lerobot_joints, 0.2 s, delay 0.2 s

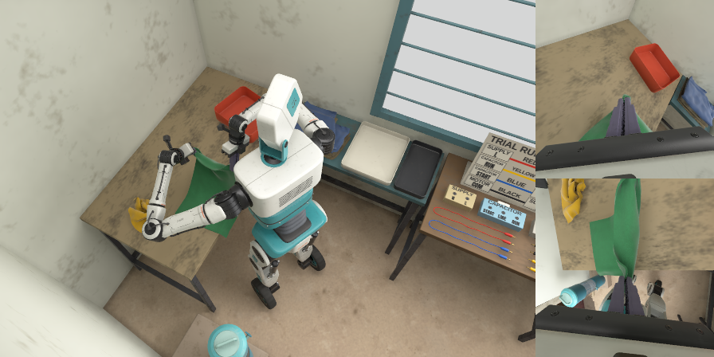R joints 89 9 -75 115 95 -88 94, 281 81 1051, -6 27 -96, 21 -94 -27, 5. L joints 52 65 -43 120 85 -65 -142, 486 178 1038, 41 -53 -74, -27 -85 46, 3. Torso joints 400. Base. Camera -651 505 2596, 44 -28 -85, -60 -80 -4
{"right_j1.pos": 89.4, "right_j2.pos": 9.3, "right_j3.pos": -74.9, "right_j4.pos": 115.0, "right_j5.pos": 94.8, "right_j6.pos": -88.0, "right_j7.pos": 93.6, "right_grip.pos": 4, "left_j1.pos": 51.6, "left_j2.pos": 64.6, "left_j3.pos": -43.5, "left_j4.pos": 120.1, "left_j5.pos": 85.4, "left_j6.pos": -64.9, "left_j7.pos": -141.9, "left_grip.pos": 2, "t1.pos": 399.9, "forward.pos": 0.0, "left.pos": 0.0, "turn_left.pos": 0.0}

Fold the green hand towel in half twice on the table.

{"right_j1.pos": 89.6, "right_j2.pos": 6.1, "right_j3.pos": -75.2, "right_j4.pos": 112.6, "right_j5.pos": 95.0, "right_j6.pos": -88.0, "right_j7.pos": 91.2, "right_grip.pos": 3, "left_j1.pos": 48.3, "left_j2.pos": 71.8, "left_j3.pos": -41.4, "left_j4.pos": 123.4, "left_j5.pos": 87.3, "left_j6.pos": -61.5, "left_j7.pos": -140.8, "left_grip.pos": 0, "t1.pos": 399.9, "forward.pos": 2.4, "left.pos": 0.0, "turn_left.pos": -2.7}
